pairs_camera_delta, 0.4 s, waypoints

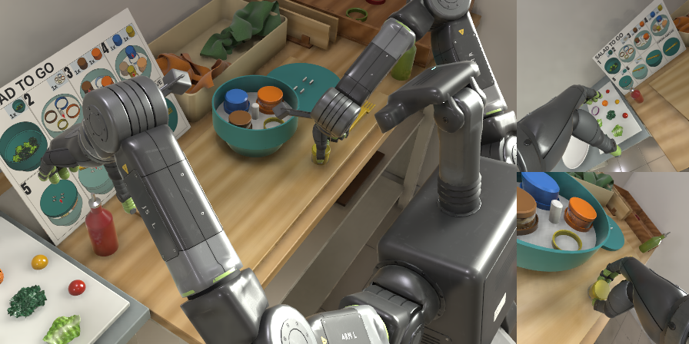R 136 -48 1339, -2 70 71, 14 -70 70, 32, tips 15 22 124, 23 69 126, 6 69 125, -9 40 59, -21 40 53. L -221 19 855, -2 70 71, 80 44 -41, 96, tips 15 12 123, 21 -106 124, 4 -106 125, -13 -107 122, -28 -104 102. Base. Camera 962, 2 -70 -71

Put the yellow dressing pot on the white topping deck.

R: position x=+1 y=-27 z=-27 grip=-15 thumb thumb_x=+1 thumb_y=+14 thumb_z=-3 index index_x=-1 index_y=-8 index_z=-2 middle middle_x=+0 middle_y=-7 middle_z=-2 ring ring_x=-1 ring_y=+2 ring_z=-2 little little_x=+0 little_y=+1 little_z=-2 | L: position x=+0 y=+0 z=+0 | base forward=+0 left=+0 turn_left=+0.0
